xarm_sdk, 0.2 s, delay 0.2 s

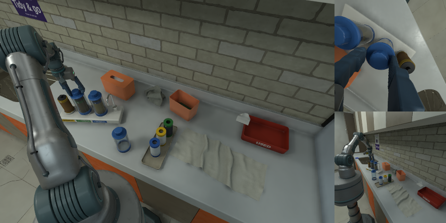R 384 567 213, 0 0 -100, -71 70 0, 56. Base. Camera 49 -263 901, 56 33 -76, 53 -85 1
arm.set_servo_cartesian([384.0, 567.5, 212.6, 179.9, -0.1, -134.6])
arm.set_gripper_position(531)
base.move(0.0, 0.0, 0.0)

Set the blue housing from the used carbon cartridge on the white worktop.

arm.set_servo_cartesian([394.5, 574.7, 211.7, 180.0, -0.1, -161.9])
base.move(0.1, -0.1, 0.0)
